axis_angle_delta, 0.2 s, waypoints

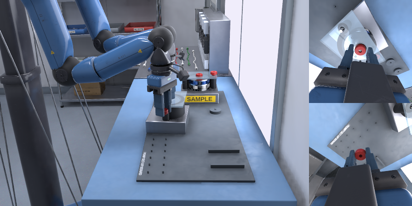R 457 -260 160, 0 0 -100, 52 85 0, 28. L 464 -44 134, 0 0 -100, -59 81 0, 37. Base. Camera 509 -1213 560, -8 93 -37, 100 6 -5

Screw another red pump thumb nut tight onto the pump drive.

right position: 0.0 0.0 0.0; rotation: -0.31 -0.54 -0.78 0.4; gripper: 1.9
left position: 0.0 0.1 0.0; rotation: -0.05 -0.13 -0.99 0.3; gripper: 3.7
base: 0.0 0.0 0.0
